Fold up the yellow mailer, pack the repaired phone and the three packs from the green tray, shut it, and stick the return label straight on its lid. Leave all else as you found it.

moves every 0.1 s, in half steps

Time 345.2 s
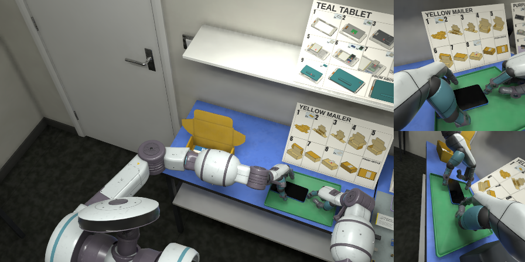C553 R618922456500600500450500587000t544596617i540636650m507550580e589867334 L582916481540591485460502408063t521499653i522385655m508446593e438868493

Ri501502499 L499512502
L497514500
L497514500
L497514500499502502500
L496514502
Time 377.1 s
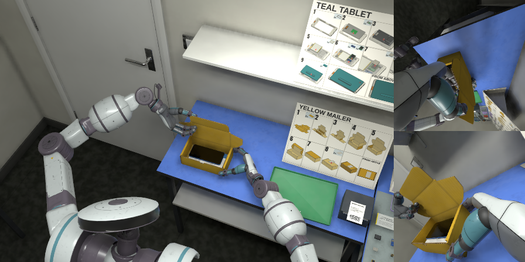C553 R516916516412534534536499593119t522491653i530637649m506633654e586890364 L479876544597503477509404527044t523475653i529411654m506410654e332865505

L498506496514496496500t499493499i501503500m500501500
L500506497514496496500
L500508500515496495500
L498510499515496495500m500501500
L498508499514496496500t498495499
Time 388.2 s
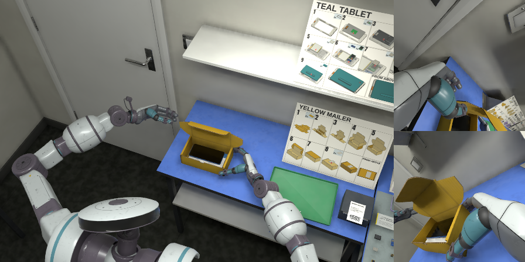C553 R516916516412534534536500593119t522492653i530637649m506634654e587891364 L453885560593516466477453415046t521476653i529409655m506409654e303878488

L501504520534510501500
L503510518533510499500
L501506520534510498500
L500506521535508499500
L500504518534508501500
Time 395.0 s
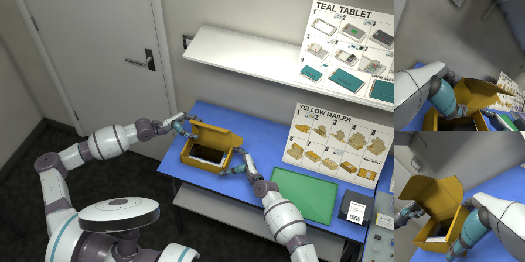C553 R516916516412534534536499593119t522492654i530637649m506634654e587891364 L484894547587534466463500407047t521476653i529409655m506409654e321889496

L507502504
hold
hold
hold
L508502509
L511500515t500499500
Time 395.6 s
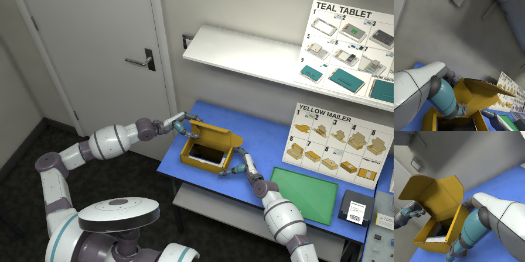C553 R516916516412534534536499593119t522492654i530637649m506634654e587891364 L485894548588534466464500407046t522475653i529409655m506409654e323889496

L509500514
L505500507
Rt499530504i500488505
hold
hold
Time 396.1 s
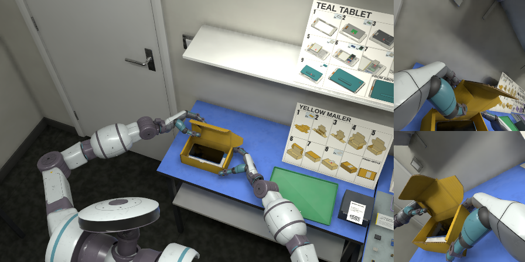C553 R516916516412534534536499593119t522492654i530639649m506634654e587891364 L486894549588534466464500407046t522475653i529409655m506409654e324889497

L491502495
L484502488t500498500
L478500483
L479498484
L474500488t499499500
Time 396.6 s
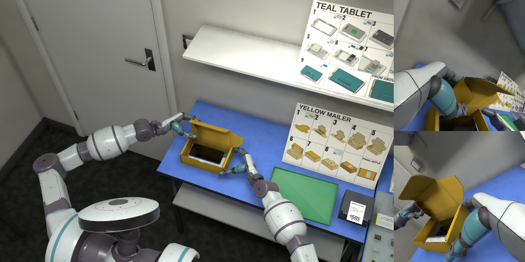C553 R516916516412534534536499593119t522492654i530639649m506634654e587891364 L482894546588534466464500407045t522475653i529409655m506409654e320889495

L468502491
L464504495e466488484
L462502501
Rt498530504i501486505 L465502506
L467502511t501500500
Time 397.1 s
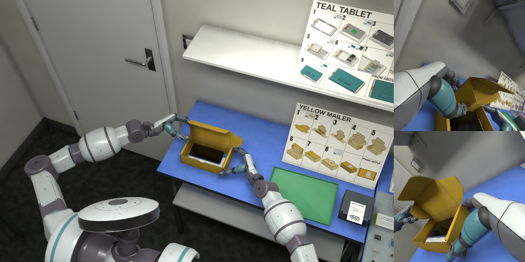C553 R516916516412534534536499593119t522492654i530639649m506634654e586891364 L473894546588534466464500407045t521474653i529409655m506409654e313887491

L470500516t501501500
L472500523
L476502527
L481502528t500499500
L490502520
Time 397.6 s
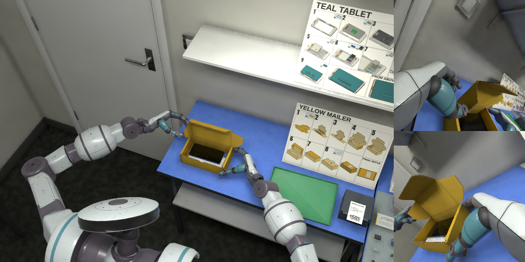C553 R516916516412534534536500593119t521492653i531639649m506634654e587890364 L466894552588534466464500407049t522478653i529409655m506409654e310887489

Lt499497500
Lt500496500
hold
Lt501496499
L496500505t501496499
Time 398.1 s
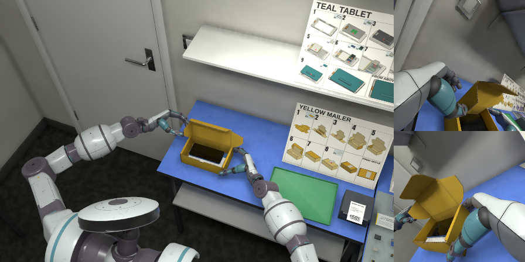C553 R516916516412534534536500593119t521492654i531639649m506634654e587890364 L466894552587534466464500407047t521476653i529409655m506409654e310887489

L486500509t501496499
L480500514e491498495
L477500517
L481500515
Lt500501501
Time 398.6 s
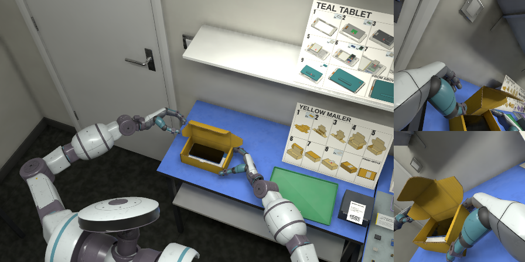C553 R516916516412534534536500593119t521492654i531639649m506634654e587890364 L462894555588534466464500407044t521473653i529409655m506409654e308888488

L497500503t500502501
hold
hold
L513500498t500501500
L522498496
L531498495
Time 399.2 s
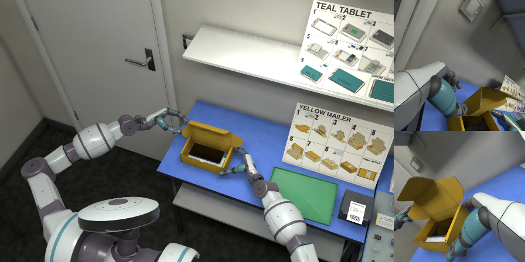C553 R516916516412534534536500593119t521492654i531639649m506634654e587890364 L464894555588534466464500407046t521475654i529409655m506409654e309888489

L531498495
L530500484e512490511
L527500473
L525498471
L523500480
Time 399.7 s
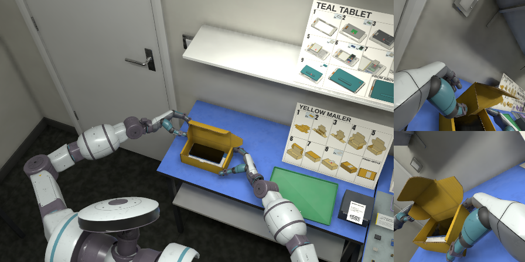C553 R516916516412534534536500593119t521492654i531639649m506634654e587890364 L471894550588534466464500407046t521475653i529409655m506409654e312886491

L525498487
L522500493
Rt500530504i499486505 L507500498e503494505
L489502506
L478500510
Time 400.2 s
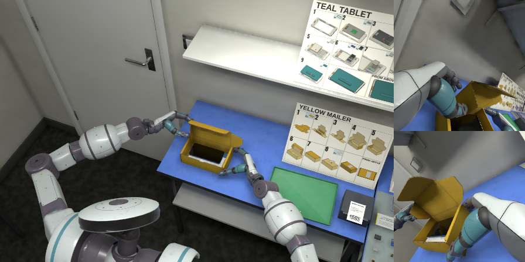C553 R516916516412534534536500593119t522492654i530639649m506634654e587891364 L473894549588534466464500407046t521475653i529409655m506409654e313885493

L477500514
L471502515
L466504515
L474502512
hold
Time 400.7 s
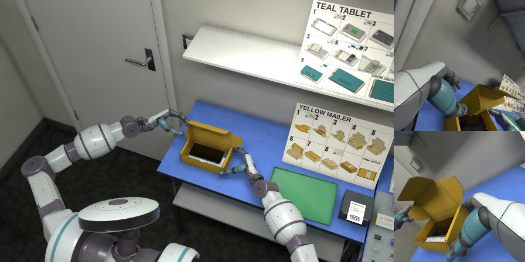C553 R516916516412534534536499593119t522492654i530639649m506634654e587891364 L466894552588534466464500407046t521475653i529409655m506409654e310886490

hold
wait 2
L500500500
hold
L501500498
hold
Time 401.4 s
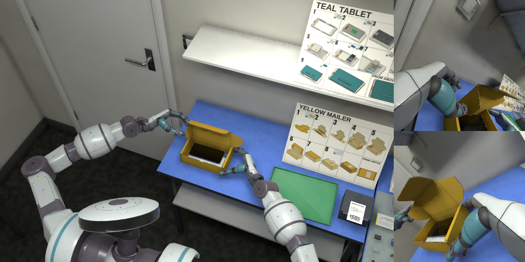C553 R516916516412534534536499593119t522492654i530639649m506634654e587891364 L466894552588534466464500407046t521475653i529409655m506409654e310886490

hold
hold
L482512500500502500500t500503500i500497500m500497500
L465526501500504500500t500506500i500493500m500494500
L455536503500506500500t500509500i500490500m500491500
L460534500t500511500i500489500m500489500
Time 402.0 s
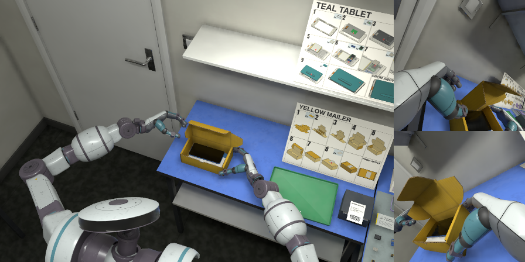C553 R516916516412534534536499593119t522492654i530639649m506634654e587891364 L461898552587535464462500408057t521480654i529403655m506403654e307889487

L472542483t500512500i500489500m500489500e476516476
L482548466t500512500i500489500m500488500
Rt498530504i501486505 L484556457t500512500i500489500m500489500
L486556461t501512500i500489500m500489500
L498542472t500512500i500489500m500489500
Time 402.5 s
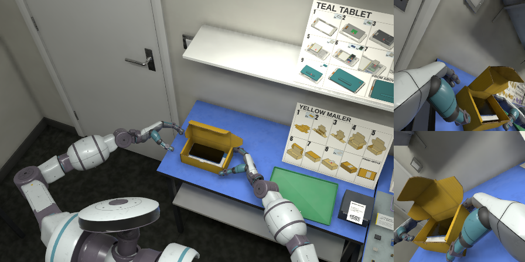C553 R516916516412534534536500593119t521492654i530639649m506634654e587891364 L455910545586535464461500408093t521499654i530385655m506386654e300893480

L513520482t500511500i500489500m500489500
L521508489500502500500t500510498i500491499m500489500e509498508
L521506489t501510497i500490497m500489499
L519508490t500512495i500489495m500489497
L521508489t500512494i500486493m500488494
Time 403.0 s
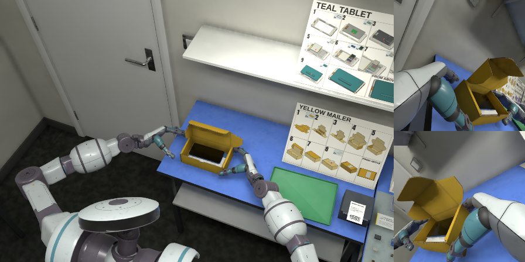C553 R516916516412534534536500593119t521492653i531639649m506634654e587890364 L459913541586534463460500408119t522515651i529373654m506368654e302894481

L522508490t500512494i500490494m500488493
L521506492t500511493i500490493m500489492
L522508493t496511494i500486490m500489492
L525506493t496508495i500486490m500492493
L526506491t501506496m500495496e517492515
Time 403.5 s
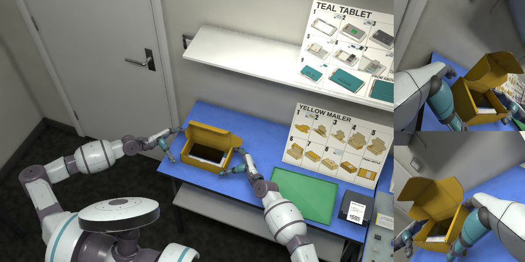C553 R516916516412534534536500593119t521492653i531639649m506634654e587890364 L465915539586534463460500408119t519533642i529353643m505351642e305894484

L526508488
Rt500530504m499483502 L525506490
L524506491
L515504495
hold
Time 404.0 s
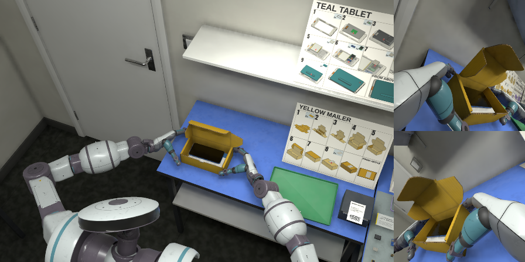C553 R516916516412534534536500593119t521492654i531639649m506634654e587890364 L471916536586534463460500408119t522536639i529350640m505350640e309893487

hold
hold
L504500498t500496502i500504503m500503503
L508502497t500495503i500506504m500504504
L508502497i500506504m500505504
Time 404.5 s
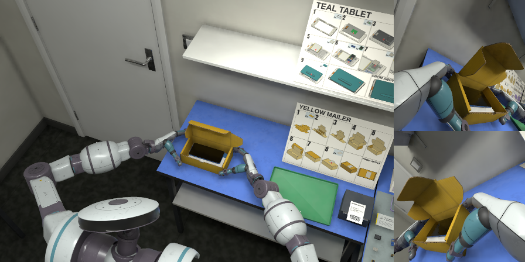C553 R516916516412534534536500593119t522492654i531639649m506634654e587890364 L472916536586534463460500408119t522532641i529354643m505352643e309894487

Li500505504m500505504
Li500504503m500505504
Lt500499500i500504503m500505503
Lt500497501i501505503m500505503
Lt500496502i501504503m500505503
